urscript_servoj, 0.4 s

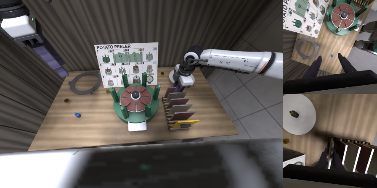R joints 84 45 -101 95 -95 76 -40, 480 -235 101, 0 0 -100, -100 -2 0, 20. L joints 106 55 -86 99 102 -106 -14, 450 293 345, 0 0 -100, -86 -51 0, 70. Torso joints 396. Base. Head -3 56. Camera 141 -4 593, 56 -3 -83, -5 -100 0
servoj([1.4739, 0.7891, -1.7546, 1.6588, -1.6643, 1.3254, -0.7035]) # right
rq_move(215) # right
servoj([1.8559, 0.9616, -1.4934, 1.7213, 1.7833, -1.8521, -0.2379]) # left
rq_move(116) # left
set_torso([0.396])
set_base([0.000, 0.000, 0.0000])
set_head([-0.0518, 0.9772])

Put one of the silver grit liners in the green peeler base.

servoj([1.4753, 0.7897, -1.7539, 1.6599, -1.6633, 1.3269, -0.7032]) # right
rq_move(255) # right
set_base([0.000, 0.000, 0.0001])
set_head([-0.0501, 0.9764])
